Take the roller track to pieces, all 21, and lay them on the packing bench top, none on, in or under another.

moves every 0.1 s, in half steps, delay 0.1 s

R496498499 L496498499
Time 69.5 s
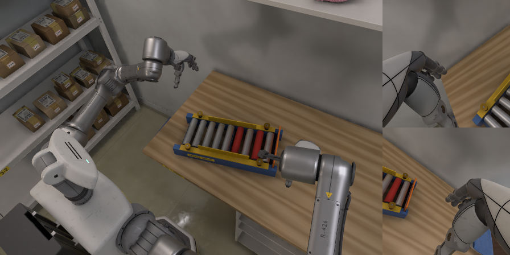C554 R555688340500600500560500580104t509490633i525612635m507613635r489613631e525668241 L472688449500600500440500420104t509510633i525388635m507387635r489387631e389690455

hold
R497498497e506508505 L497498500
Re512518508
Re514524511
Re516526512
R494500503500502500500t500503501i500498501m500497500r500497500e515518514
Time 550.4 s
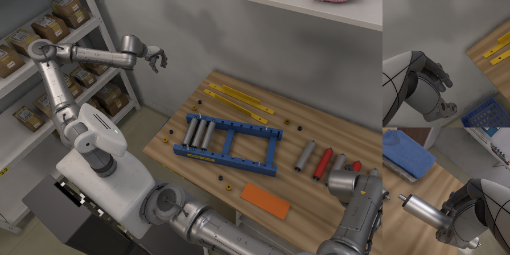C554 R610742312496600502581505442025t515529634i526570636m508571635r489546560e539663260 L434719504500600500439500420030t515473634i526426635m507426635r489457571e331656466

R554538452497502492500t504529490
R539558468t504529490
R523574478t504529490
R511576488t504529490
R501572496t504529490
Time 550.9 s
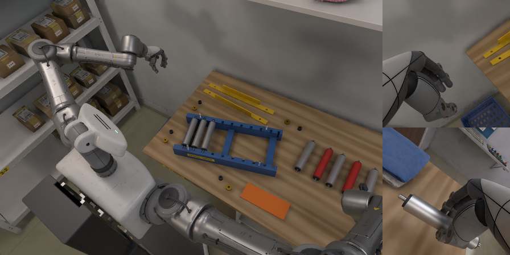C554 R621756301499600500580501441025t515529634i526570636m508571635r489546560e542664264 L434719504500600500439500420030t515473634i526426635m507426635r489457571e331656466

R497556500t504529490
R496540502t504529490
R499524501t504529490
R497514500t504529490
R497508500t504529490
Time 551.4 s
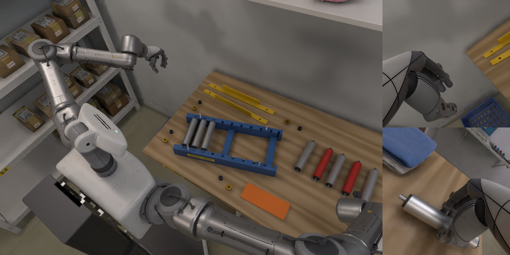C554 R621769301500600500581500441025t515529634i526570636m508571635r489546560e546667270 L434719504500600500439500420030t515473634i526426635m507426635r489457571e331656466

R497504500t504529490
Rt504529490
Rt504529490
Rt504529490
Rt504529490
Rt504529490
Rt504529490
Rt504529490
Rt504529490
R496494502t504529490
Rt504529490m498485494
hold
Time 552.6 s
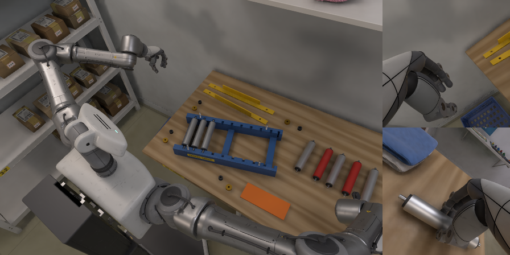C554 R621770301500600500581500441025t515529634i526570636m508571635r489546560e547667271 L434719504500600500439500420030t515473634i526426635m507426635r489457571e331656466

hold
R499498499t502515496i499492498m500493497
Rt500501500i501500500m501500500
Rt500499500i500501500m501501500
hold
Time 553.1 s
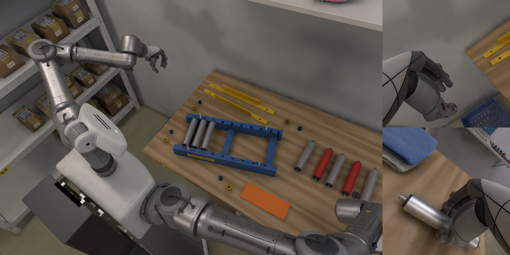C554 R621770301500600500581500441027t515528635i526571636m507571636r489546560e547667271 L434719504500600500439500420030t515473634i526426635m507426635r489457571e331656466

Ri500501500m500501500
Rt500500499i500501500
Rt499496500i500505500m500505500r500500501
Rt499493499i499507499m499508499r500498505
Rt499496500m499505500r500497507
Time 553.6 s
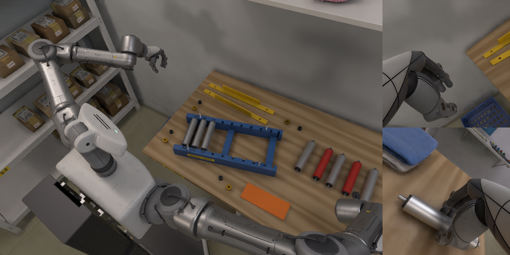C554 R621770301500600500581500441035t514524634i526576636m507576636r489546561e547667271 L434719504500600500439500420030t515473634i526426635m507426635r489457571e331656466

Rt500499500i500502500r500498507
Rr500499505
Rt500501500r500500504
hold
hold
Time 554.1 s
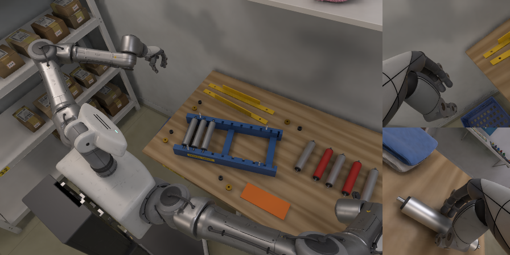C554 R621770301500600500581500441041t514522634i526579636m507580636r489543570e547667271 L434719504500600500439500420030t515473634i526426635m507426635r489457571e331656466

hold
hold
R497496500
R497492500
R497486500
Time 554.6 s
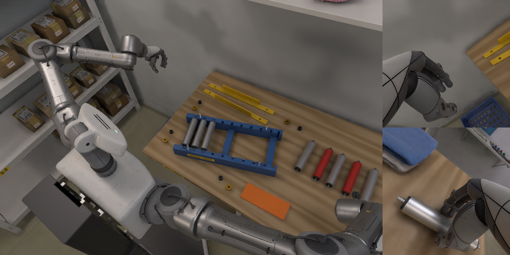C554 R621770301500600500581500441041t514522634i526579636m507580636r489544571e547667271 L434719504500600500439500420030t515473634i526426635m507426635r489457571e331656466

R497476500
R497466500
R496452502
R493436502
R492418503
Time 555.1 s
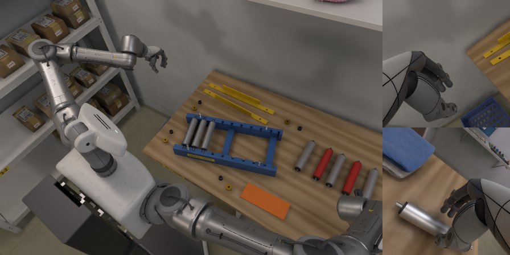C554 R621762302500600500581500441041t514522634i526579636m507580636r489544571e543665266 L434719504500600500439500420030t515473634i526426635m507426635r489457571e331656466

R489410506
R479418516501500501500
R468436528502498504500
R450462547502496507500
R434482564503496508500
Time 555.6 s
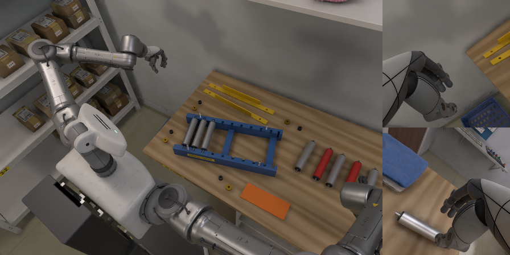C554 R617743305499600501581501441041t514522634i526579636m507580636r489544571e539664260 L434719504500600500439500420030t515473634i526426635m507426635r489457571e331656466

R426492573505494510500
R426494576505494510500
R427494574505494510500
R426496573506494511500
R426498570506494511500
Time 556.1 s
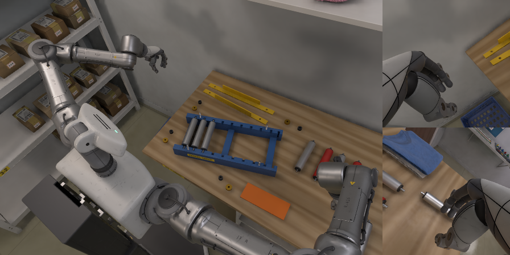C554 R599741323492600504583509445041t514522634i526579636m507580636r489544571e540663262 L434719504500600500439500420030t515473634i526426635m507426635r489457571e331656466

R427498569505494513500
R426500570503494511500
R424500569505494510500e520488546
R423498570506494511500
R421492572506494511500
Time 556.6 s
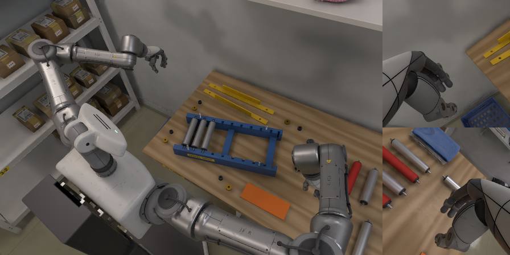C554 R580741342483598508585518450041t514522634i526579636m507580636r489544571e545661270 L434720504500600500439500420030t515473634i526426635m507426635r489457571e331657466

R421494569505496510500
R424496569505496510500
R426498570506494511500
R427500571506494511500e521486572
R426500573506494511500
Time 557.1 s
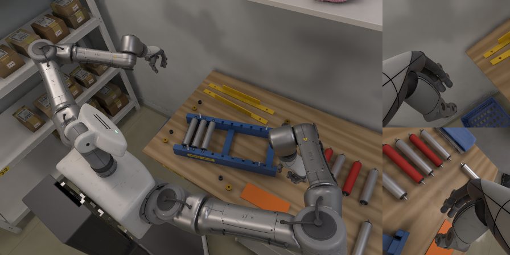C554 R560740361475596511585527455041t514522634i526579636m507580636r489544571e550658284 L434719504500600500439500420030t515473634i526426635m507426635r489457571e331657466

R426500573505494510500
R424500572505494510500
R423498570506494511500e507490580
R426498567506494511500
R428496567506494508500
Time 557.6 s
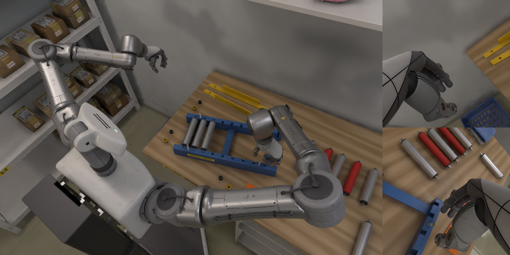C554 R539740383465593513585537462041t514522634i526579636m507580636r489544571e554655309 L434720504500600500439500420030t515473634i526426635m507426635r489457571e331657466

R430496569506494508500
R430496569506494511500
R428496570506494511500e491500582
R427498571507494510500
R426496570506494508500
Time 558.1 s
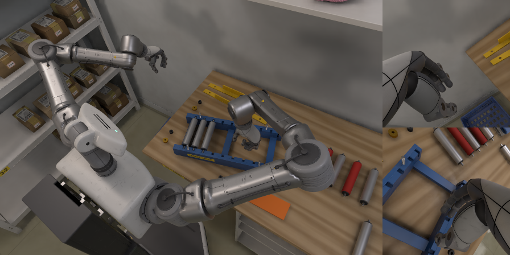C554 R522739400458589515583545467041t514522634i526579636m507580636r489544571e553655326 L434720504500600500439500420030t515473634i526426635m507426635r489457571e331657466

R426498567505494510500
R431504559505496510500e481508576
R439514550506496508500
R449528534
R458544518
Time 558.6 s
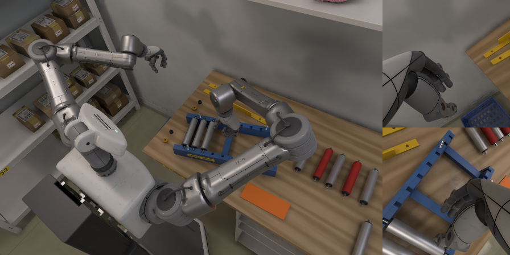C554 R501741418450585516581552473041t514522634i526579636m507580636r489544571e548657349 L434720504500600500439500420030t515473634i526426635m507426635r489457571e331657465

R466550512
R473548508
R480536506
R487522502
hold
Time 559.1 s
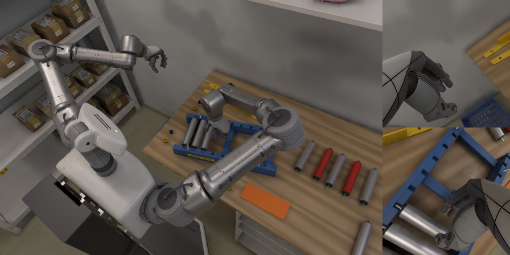C554 R494753422450585516581553474041t514522634i526579636m507580636r489544571e546663358 L434720504500600500439500420030t515473634i526426635m507426635r489457571e331657465

hold
R500498497
hold
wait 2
R503500497
R504500496
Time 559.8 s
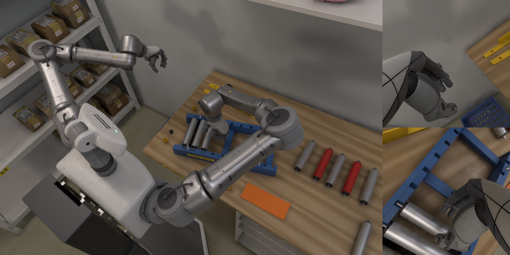C554 R493753422450585517581553474041t514522634i526579636m507580636r489544571e546663358 L434720504500600500439500420030t515473634i526426635m507426635r489457571e331657465

hold
hold
hold
R497504497
R494508500
R490516502
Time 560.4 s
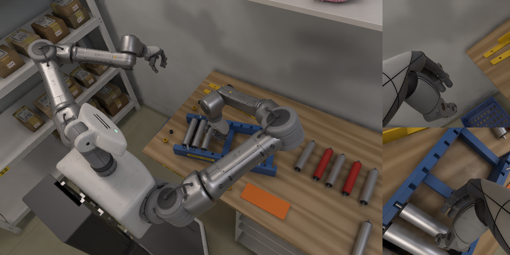C554 R493754422450585517581553474041t514522634i526579636m507580636r489544571e546663358 L434720504500600500439500420030t515473634i526426635m507426635r489457571e331657465

R489522503
R489524503
R487522502e492510520
R489516500
R492510500
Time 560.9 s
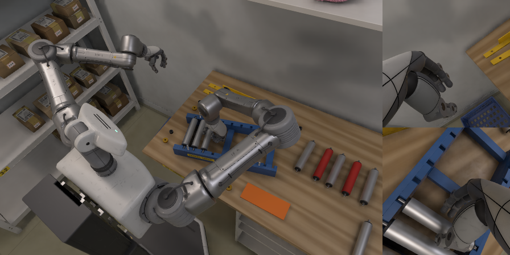C554 R490760423450585517581553474041t514522634i526579636m507580636r489544571e544666363 L434720504500600500439500420030t515473634i526426635m507426635r489457571e331656465

hold
hold
hold
Rt501503500i500496500m500496500
Rt501505500i500494500m500494500
Ri500494500m500494500
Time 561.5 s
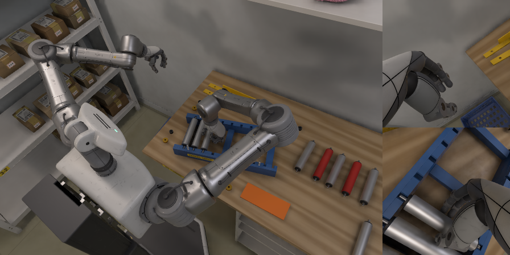C554 R489761423450585517581553474039t514523634i526578636m507578636r489544571e544667364 L434720504500600500439500420030t515473634i526426635m507426635r489457571e331657465

Rt501504500i500494500m500494500
Rt500499500i500494500m500494500
Rt500501500i500498499m500499499
Rt501512497i499495498m500495497r500500499
Rt502523494i498490497m500491496r500500497
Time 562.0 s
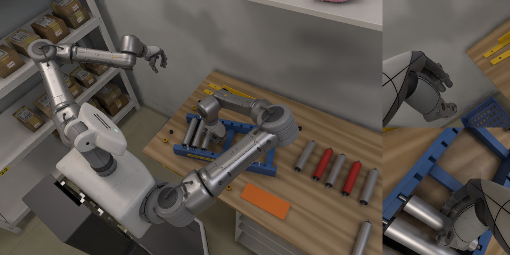C554 R490761423450585517581553474029t514526634i526571636m507571636r489544571e544667364 L434720504500600500439500420030t515473634i526426635m507426635r489457571e331657465

Rt503529491i498486496m500487495
Rt502527491r500500497
Rt502527491i498485496m499486495r500500497
Rt502527491r500500497
Rt502527491r500501497
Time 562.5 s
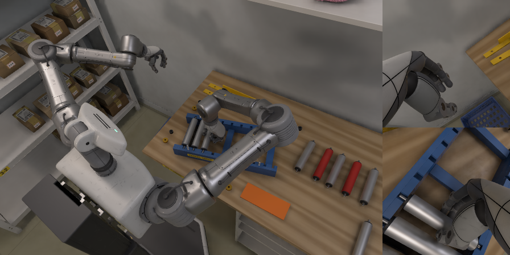C554 R489761423450585517581553474026t515529634i526571635m507571635r489544567e544667364 L434720504500600500439500420030t515473634i526426635m507426635r489457571e331657465

Rt502527491r500501497
Rt502528490i498485495r500501497
R500496497t502528490r500501497
R500492497t502527490
R500486497t502527491r500501499
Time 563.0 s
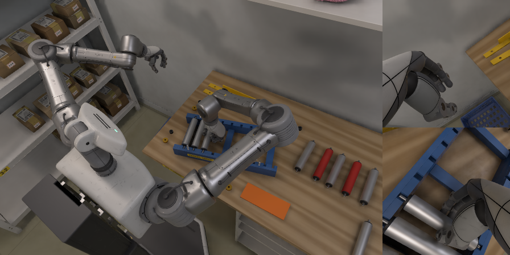C554 R489761423450585517581553474026t515529634i526570636m507571635r489545561e544667364 L434720504500600500439500420030t515473634i526426635m507426635r489457571e331657465

R501480499t502527491r500501499
R501474499t502527491
R501468496t502528491
R501458493t502528491
R507446490t502528491
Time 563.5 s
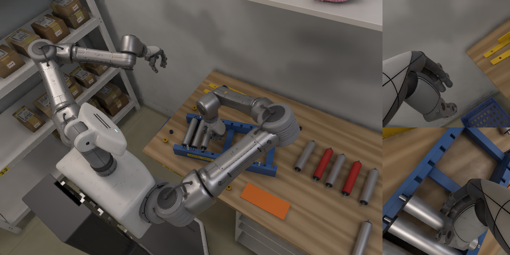C554 R490756423450585517581553474026t515529634i526570636m507571635r489546560e544664362 L434720504500600500439500420030t515473634i526426635m507426635r489457571e331657465

R523446475500502497500t502528491
R545454455498504493500t502528491
R566462439497506492500t502528491e522470427
R577466430495506490500t502528491
R580472424495506490500t502528491
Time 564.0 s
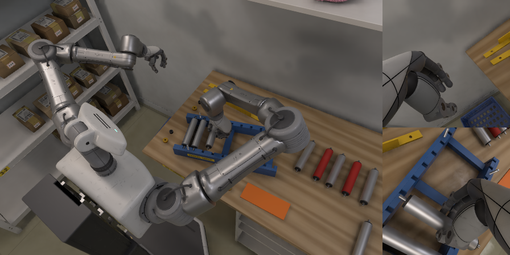C554 R498744415454587517582549471026t515528634i526570635m507570635r489546560e548656350 L434720504500600500439500421030t515473634i526426635m507426635r489457571e331657465

R578482423494506489500t502528491
R580492421494506489500t502528491e516492416
R581496423493506490500t502528491
R584498423493508490500t502528491
R584500423493508487500t502528491
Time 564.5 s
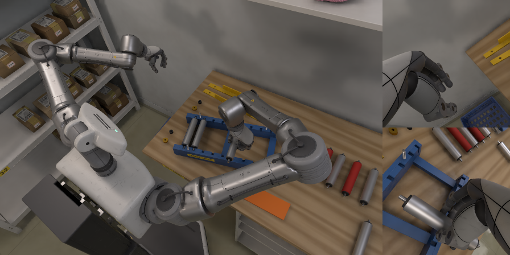C554 R522740393463592515584540464026t515528634i526570635m507570635r489546560e553653320 L434720504500600500439500420030t515473634i526426635m507426635r489457571e331656466

R583500421493506487500t502528491e500502415
R581500420494506489500t502528491
R580498418494508489500t502528491
R578498417493508487500t502528491
R580500416493506487500t502528491
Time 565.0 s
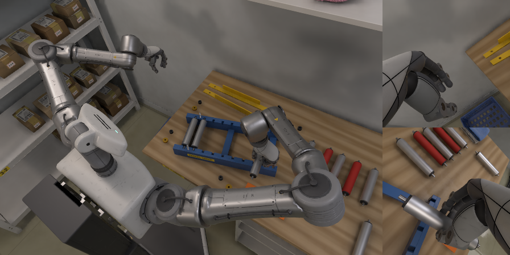C554 R542740375472595513585531457026t515528634i526570635m507570635r489546560e553654300 L434719504500600500439500420030t515473634i526426635m507426635r489457571e331657465

R581502417493506487500t502528491e485510425
R582502418493508487500t502528491
R583498421493508487500t502528491
R584500420494508489500t502528491
R584500420494506489500t502528491
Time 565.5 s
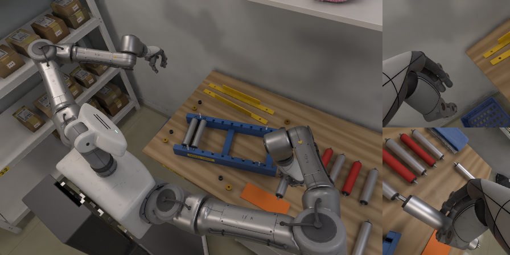C554 R566741351483598508584519450026t515528634i526570635m507570635r489546560e547659276 L434719504500600500439500421030t515473634i526426635m507426635r489457571e331657466

R582500418493506487500t502528491
R581498417494506486500t502528491
R580500418494508486500t502528491
R580502421493508487500t502528491
R578506426493506487500t502528491
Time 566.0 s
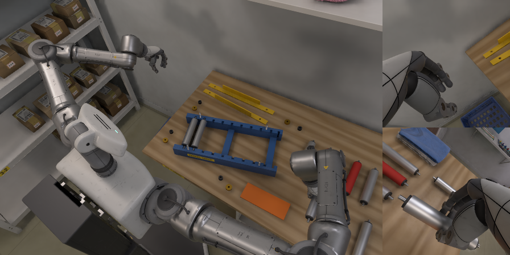C554 R585741331492600505583509444026t515528634i526570635m507570635r489546560e541662265 L434719504500600500439500421030t515473634i526426635m507426635r489457571e331657466

R576514428494506489500t502528491
R567532437495504490500t502528491
R558558447t502528491
R544578462498502496500t502528491
R528584477t502528491
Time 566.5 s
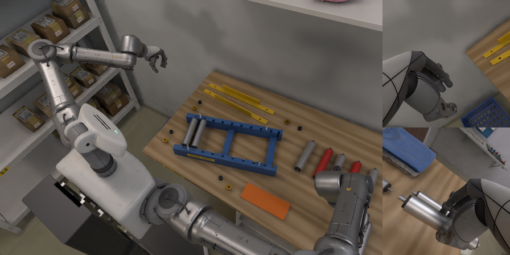C554 R604749314499600500581501441026t515528634i526570635m507570635r489546560e540664262 L434719504500600500439500420030t515473634i526426635m507426635r489457571e331657466

R514578488t502528491e527504542
R504562496t502528491
R500540500t502528491
R496528499t502528491
R497514500t502528491m499487495
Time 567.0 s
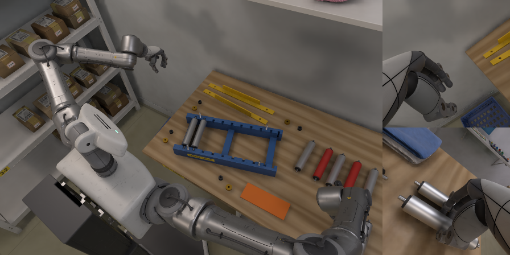C554 R609769311499600500580500440026t515528634i526570635m507570635r489546560e546666271 L434719504500600500439500420030t515473634i526426635m507426635r489457571e331657466

R497506500t502528491
R497502500t503528490
Rt502528490
Rt502528491
Rt502528491
Rt502528491
R499504499t501515496i499493498m500493498
Rt500500499i500499500m500499500
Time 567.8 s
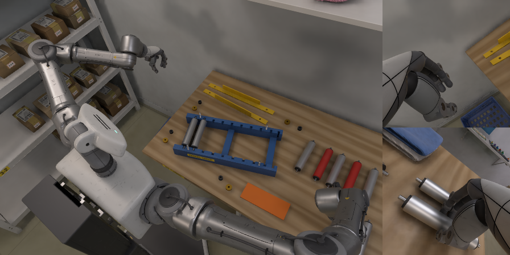C554 R609770311500600500580500440026t515528634i526570635m506570635r489546560e547666271 L434719504500600500439500420030t515473634i526426635m507426635r489457571e331657466

Rt500499500i500501500m500501500
hold
Rt500501500i500501500m500501500
Rt500501500i500502500m500502500
Rt500497500i500505500m500506500r500500501
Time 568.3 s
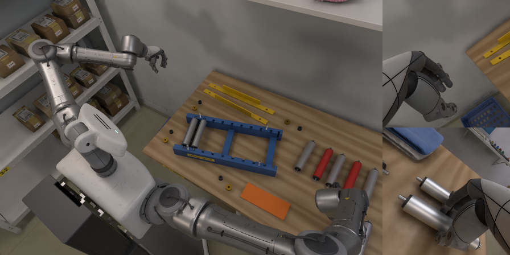C554 R609771311500600500580500440030t514525634i526571635m506571635r489546560e547666271 L434720504500600500439500420030t515473634i526426635m507426635r489457571e331657466

Rt499495500i500507500m500510500r500498505
Ri499506500m500510500r500497507
Rt500499500m500507500r500498507
Rt500501500m501500500r500499505
Rm500497500r500500504
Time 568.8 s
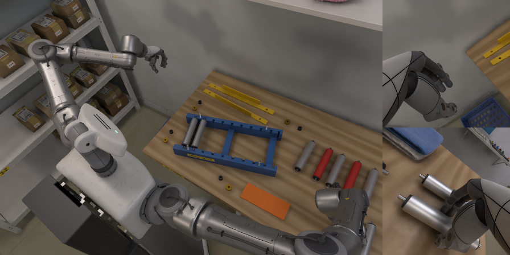C554 R609771311500600500580500440044t514521634i526579635m506583635r489543567e547666271 L434719504500600500439500420030t515473634i526426635m507426635r489457571e331657466

hold
hold
hold
hold
R496496502
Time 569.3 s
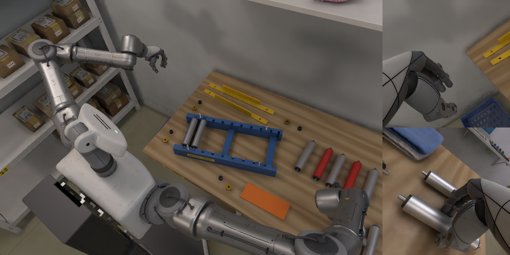C554 R609771311500600500580500440041t514522634i525579635m507580635r489543571e547666271 L434719504500600500439500420030t515473634i526426635m507426635r489457571e331657466

hold
hold
hold
R497492500
R497486500
R497476500
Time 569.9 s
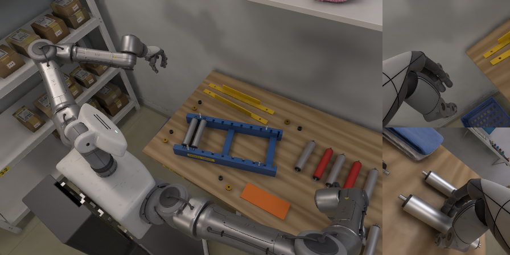C554 R608770311500600500580500440041t514522634i525579635m507580635r489543571e547666271 L434719504500600500439500420030t515473634i526426635m507426635r489457571e331657466

R499466499
R497450500
R494434503
R490414505
R485406505
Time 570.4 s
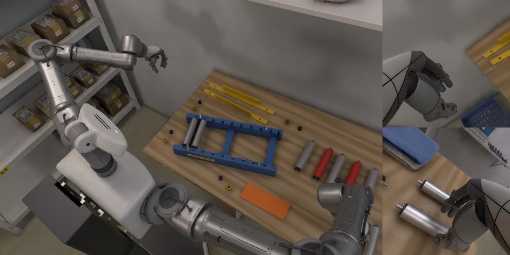C554 R608758312500600500580500440041t514522634i525579635m507580635r489543571e541664264 L434719504500600500439500420030t515473634i526426635m507426635r489457571e331657466

R475418518501498501500
R461440535502496504500
R446462554503496508500
R434480567505496510500
R427490571505494510500
